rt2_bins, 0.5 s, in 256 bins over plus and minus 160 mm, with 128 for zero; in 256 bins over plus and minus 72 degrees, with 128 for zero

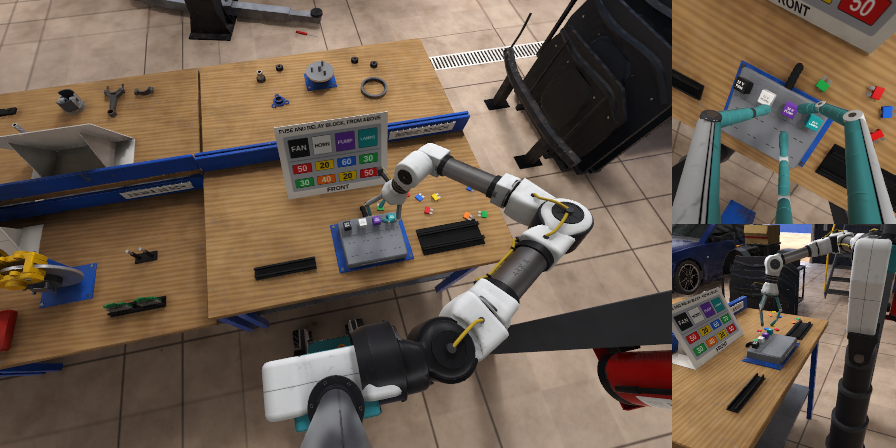R 489 -244 143, 7 18 -98, -4 -98 -19, 47, tips 0 -30 200, 26 14 199, -26 15 199. Base. Camera 35 -4 1139, 40 -8 -91, -18 -98 0

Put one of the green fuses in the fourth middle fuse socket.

0 128 124 127 129 128 128 187 128 128 128 128 128 128 128 128 128 128 29 128
